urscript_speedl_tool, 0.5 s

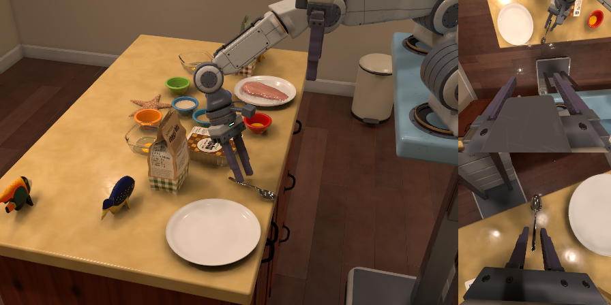R 43 741 945, 35 89 -29, -65 0 -76, 24. L 155 392 824, 0 100 0, 23 0 97, 80. Camera 776, 1 58 81, 100 -1 0

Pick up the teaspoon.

speedl(in_tool([-0.008, 0.000, 0.019, 0.01, 0.00, -0.02]), a=5) # right
rq_move(179) # right
speedl(in_tool([0.000, 0.000, 0.000, 0.00, 0.00, 0.00]), a=5) # left
rq_move(0) # left
